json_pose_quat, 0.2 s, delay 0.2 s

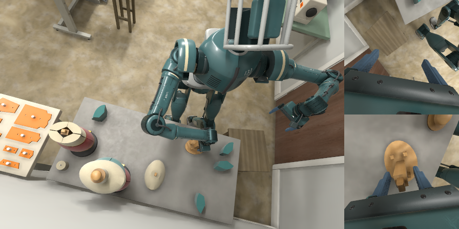R 359 -57 804, 0 0 -100, -100 -7 0, 55. L 280 310 1043, 0 0 -100, -80 -59 0, 106. Base. Camera 552 -374 1835, -34 15 -93, 3 99 15
{"right": {"position": [0.359, -0.057, 0.804], "rotation": [0.001, -0.731, 0.682, 0.000], "gripper": 0.055}, "left": {"position": [0.280, 0.310, 1.043], "rotation": [0.000, -0.893, 0.451, 0.000], "gripper": 0.106}, "base": [0.000, 0.000, 0.000]}

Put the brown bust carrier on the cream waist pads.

{"right": {"gripper": 0.014}}
